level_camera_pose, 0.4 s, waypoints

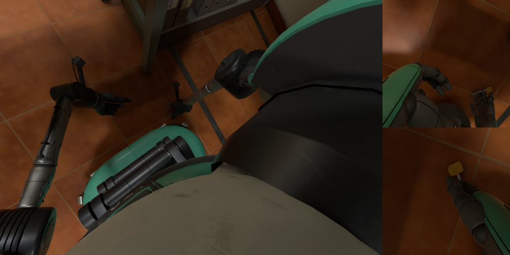R 119 871 145, -73 68 -12, 66 74 14, 31, tips 56 104 74, 27 144 97, 4 155 100, -18 145 98, -40 121 88. L -42 692 143, 90 42 5, 42 -91 3, 46, tips 15 -16 124, 24 -77 125, 7 -77 125, -10 -40 66, -21 -39 59. Base. Head -40 62. Camera 949, 33 94 6, 94 -33 0
R530718286427568488566574514031t500500500i500500500m500500500r500500500l500500500 L490673286590542505542409503046t500500500i500500500m500500500r500500500l500500500 B500500500 E500500

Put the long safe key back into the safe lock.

R524718286427567485565574517029m500496503l499503497 L489673286590542505542409503047i500499500m500499500r500499499 E499500
